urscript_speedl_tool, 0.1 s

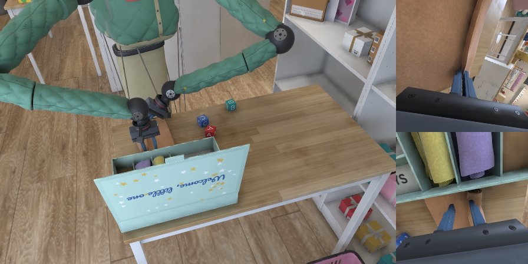R -238 921 896, 8 100 2, -96 9 -27, 34. L -295 938 1074, -69 70 -19, -67 -72 -19, 4. Base. Camera 962, -3 68 73, 100 4 0

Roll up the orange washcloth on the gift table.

speedl(in_tool([-0.012, 0.046, -0.027, 0.07, -0.01, 0.00]), a=5) # right
rq_move(177) # right
speedl(in_tool([0.000, 0.000, 0.000, 0.00, 0.00, 0.00]), a=5) # left
rq_move(251) # left
set_base([0.000, 0.000, 0.00])
